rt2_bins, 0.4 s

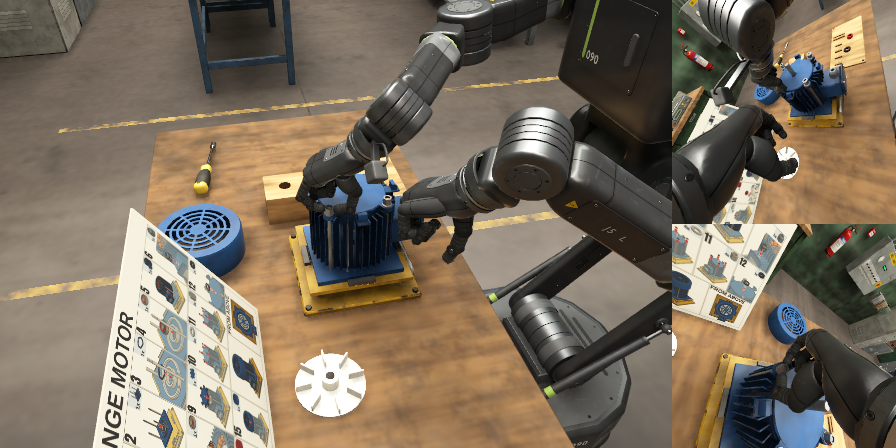R 605 103 181, -4 -11 -99, 93 -37 0, 7, tips 18 31 106, 18 60 108, 7 45 63, -10 43 56, -22 41 51. L 495 283 243, 0 0 -100, -57 82 0, 22, tips 15 -21 124, 15 -72 125, 6 -44 74, -10 -40 66, -21 -39 59. Base. Camera 720 755 702, -15 -76 -64, -98 20 -1

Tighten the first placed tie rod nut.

0 128 128 132 128 128 130 226 127 126 127 127 132 128 128 127 135 128 125 133 128 127 133 128 128 128 128 128 128 197 128 128 128 128 128 128 128 128 128 128 128 128 128 128 128 128 128 128
